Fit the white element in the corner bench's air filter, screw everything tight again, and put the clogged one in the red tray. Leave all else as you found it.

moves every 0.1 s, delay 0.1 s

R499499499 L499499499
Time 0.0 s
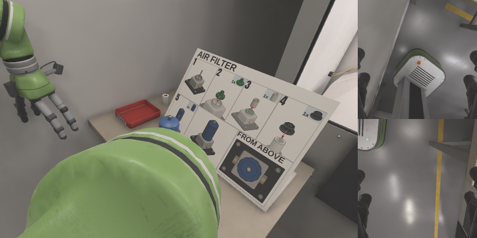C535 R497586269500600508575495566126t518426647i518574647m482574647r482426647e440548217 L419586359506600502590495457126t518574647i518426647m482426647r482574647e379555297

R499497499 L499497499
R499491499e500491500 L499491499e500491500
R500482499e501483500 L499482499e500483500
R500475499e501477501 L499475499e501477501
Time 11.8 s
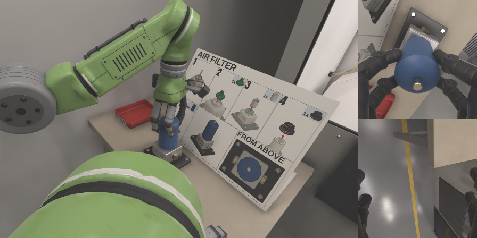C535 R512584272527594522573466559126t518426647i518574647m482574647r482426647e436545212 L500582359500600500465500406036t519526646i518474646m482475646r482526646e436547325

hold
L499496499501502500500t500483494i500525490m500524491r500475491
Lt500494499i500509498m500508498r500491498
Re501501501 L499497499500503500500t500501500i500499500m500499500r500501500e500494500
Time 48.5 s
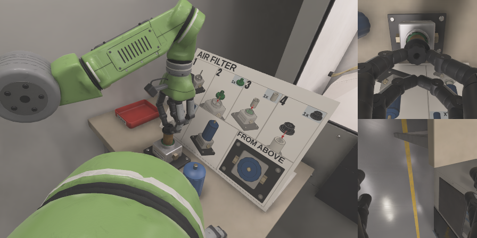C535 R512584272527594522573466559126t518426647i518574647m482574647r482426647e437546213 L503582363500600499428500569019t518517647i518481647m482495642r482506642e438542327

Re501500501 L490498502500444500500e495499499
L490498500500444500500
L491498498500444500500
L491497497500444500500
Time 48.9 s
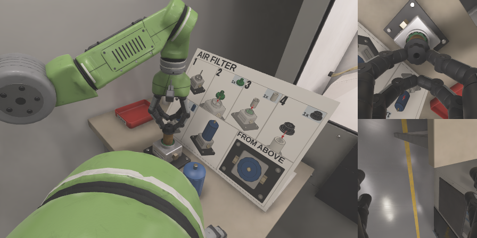C535 R512583272527594522573466559126t518426647i518574647m482574647r482426647e437546213 L499582364500600500400500494019t518516647i518481647m482495642r482506642e436543327

L492497495500444500500
L493497494500445500500
L495496494500452500500
L496497495500463500500
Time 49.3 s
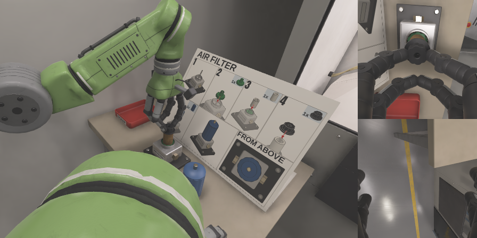C535 R512583272527594522573466559126t518426647i518574647m482574647r482426647e437546213 L496582362500600500436500423019t518517647i518482647m482495642r482506642e434547325

L498497497500479500500
Li499525489m500511494r500488495
hold
L499497500
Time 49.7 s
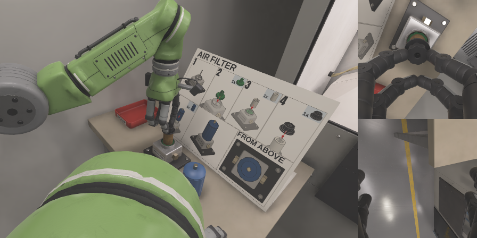C535 R512583272527594522573466559126t518426647i518574647m482574647r482426647e437546213 L495582361500600500466500406019t518517647i518482647m482495642r482506642e433547325

Lt500486495i499519493m500508496r500491496
L499497500500501500500t500495499i500507498m500503499r500497499
L499498500500502500500t500501500i500499500m500499500r500501500
Re501501501 L499499500500504499500m500499500e499496500
L499500500500508499500t500501499i500498500m500499500r500502500
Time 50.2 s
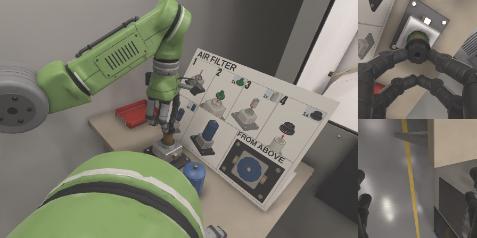C535 R512583272527594522573466559126t518426647i518574647m482574647r482426647e437546213 L495581361499600500465500406022t518519648i518481647m482494643r482507643e433546325

L500501501500516500500t500501499i500498500m500498500r500502500
L501502503500526500500t500505499i500494500m500492501r500508501
L503500505500540500500i500494499m500488502r500511502
L505500505500550500500t500502500i500497500m500488503r500511503
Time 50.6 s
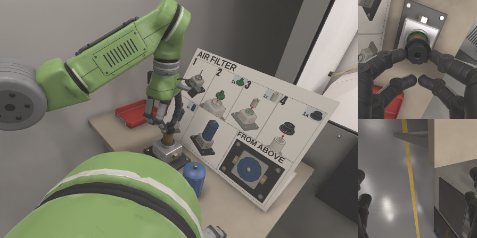C535 R512583272527594522573466559126t518426647i518574647m482574647r482426647e437546213 L496582362500600500444500417027t518521647i518478647m482491643r482510643e433545325

L506499503500555500500i500501500m500491502r500508502
L506499502500556500500
L507499501500557500500m500497501r500503501
L508499499500557500500
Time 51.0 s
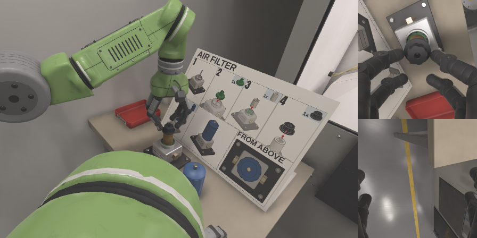C535 R512584272527594522573466559126t518426647i518574647m482574647r482426647e437546213 L499582364500600500402500480032t518523647i518476647m482479646r482521646e435541326

L508499497500556500500
L507499495500556500500
L506499494500556500500
L504499493500556500500
